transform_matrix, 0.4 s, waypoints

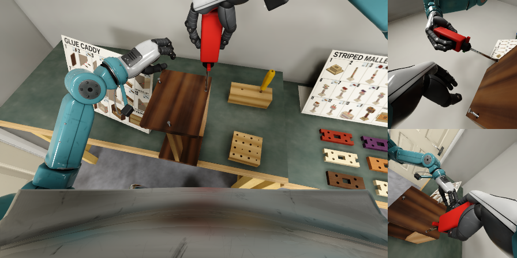R 432 -32 1236, 1 1 -100, 44 90 1, 34, tips -2 23 122, 17 69 124, 5 75 125. L 493 77 1145, 63 -42 -65, -32 62 -72, 21, tips 15 -29 124, 21 -64 126, 4 -65 125. Base. Head 0 62. Camera 94 0 1479, 47 0 -88, 0 -100 0
right matrix: -0.900 0.435 0.011 0.432 0.435 0.900 0.011 -0.032 -0.005 0.015 -1.000 1.236; gripper: 0.034; thumb: -0.002 0.023 0.122; index: 0.017 0.069 0.124; middle: 0.005 0.075 0.125
left matrix: -0.704 -0.323 0.633 0.493 -0.663 0.619 -0.422 0.077 -0.255 -0.716 -0.649 1.145; gripper: 0.021; thumb: 0.015 -0.029 0.124; index: 0.021 -0.064 0.126; middle: 0.004 -0.065 0.125
base: 0.000 0.000 0.000
head: 0.000 1.084

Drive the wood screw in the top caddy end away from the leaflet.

right matrix: -0.894 0.447 -0.004 0.431 0.447 0.894 -0.004 -0.034 0.002 -0.006 -1.000 1.226; gripper: 0.019; thumb: 0.020 0.069 0.103; index: 0.020 0.040 0.113; middle: 0.005 0.054 0.118
left matrix: -0.704 -0.323 0.632 0.494 -0.662 0.619 -0.422 0.077 -0.255 -0.716 -0.650 1.144; thumb: 0.015 -0.028 0.125
